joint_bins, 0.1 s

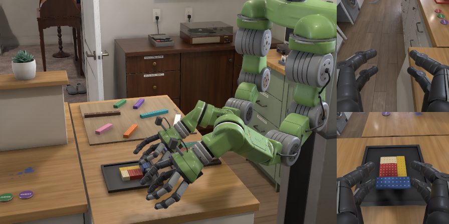R joints -41 -15 56 71 -11 -82 154, 584 62 959, 82 0 -57, 1 -100 0, 63, tips 18 -40 147, 18 40 147, -18 40 146, -18 -40 146. L joints 30 -11 65 70 51 -88 90, 632 399 1037, 82 0 -58, 0 -100 0, 58, tips 18 37 147, 18 -37 147, -18 -37 147, -18 38 147. Torso joints 695. Base. Camera 855 1367 1641, -25 -90 -36, -96 27 0

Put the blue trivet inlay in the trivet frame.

128 128 127 127 127 130 128 129 128 128 128 128 128 128 128 128 128 128 128 128 128 128 128 128 128 128 128 117 128 128 128 128 128 128 128 128 128 128 128 128 128 128 128 128
